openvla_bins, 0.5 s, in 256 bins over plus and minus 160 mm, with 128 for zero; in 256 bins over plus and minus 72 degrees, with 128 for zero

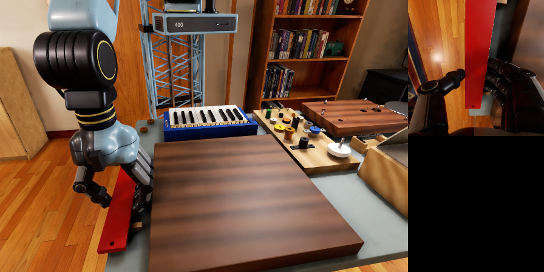R -173 127 459, 3 86 52, 98 -12 13, 42, tips 0 -35 176, 30 31 178, 0 31 178, -30 30 178. Camera 337, 1 -86 -51

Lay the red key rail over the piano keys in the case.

128 100 112 128 128 128 43 128 137 124 128 123 126 128 122 126 128 122 126
